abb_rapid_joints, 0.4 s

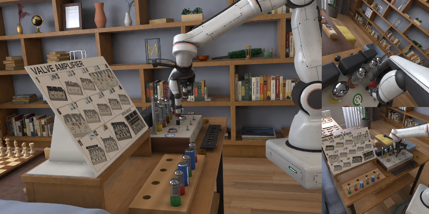R joints 15 2 115 -62 71 78, 500 -247 903, 0 0 -100, -2 -100 0, 16, tips 21 45 176, 34 82 178, 9 83 178, -14 61 79, -32 59 72. Torso joints 377. Base. Camera 700 1028 1178, -10 -98 -20, -99 12 -6
MoveAbsJ [15.1,2.2,115.3,-61.9,70.5,77.8], vmax, fine, tool0;
g_MoveTo 15.9;
Set_thumb [21.5,45.5,176.2];
Set_index [33.9,82.4,178.2];
Set_middle [8.9,82.9,178.0];
Set_ring [-14.3,61.5,79.4];
Set_little [-31.7,59.3,71.9];
Set_torso [377.1];
Set_base [0.0,0.0,0.0];

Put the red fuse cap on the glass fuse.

MoveAbsJ [15.1,3.0,116.2,-62.1,69.0,79.6], vmax, fine, tool0;
g_MoveTo 1.0;
Set_thumb [23.2,59.8,172.3];
Set_index [32.2,74.3,175.3];
Set_middle [8.5,75.9,175.0];
Set_ring [-14.4,61.8,79.3];
Set_little [-30.6,59.0,72.3];
